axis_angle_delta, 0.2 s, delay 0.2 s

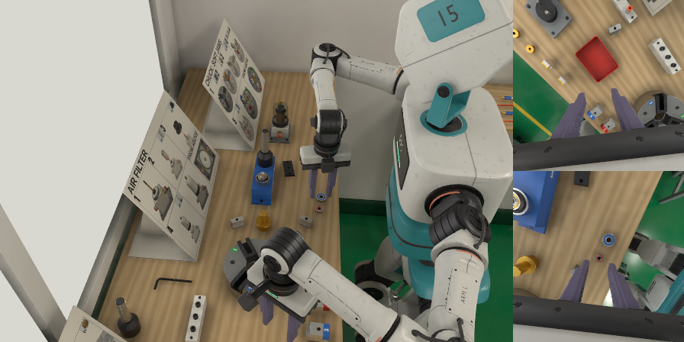R 317 -69 83, 0 0 -100, -97 -24 0, 37. L 390 412 188, 0 0 -100, 86 -52 0, 50. Base. Camera 365 896 1105, 10 -71 -70, -99 -13 -1

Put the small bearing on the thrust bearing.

right position: -0.2 0.1 -3.7; rotation: 0.82 0.57 0.03 0.2
left position: 0.0 0.0 0.0
base: 0.0 0.0 0.0
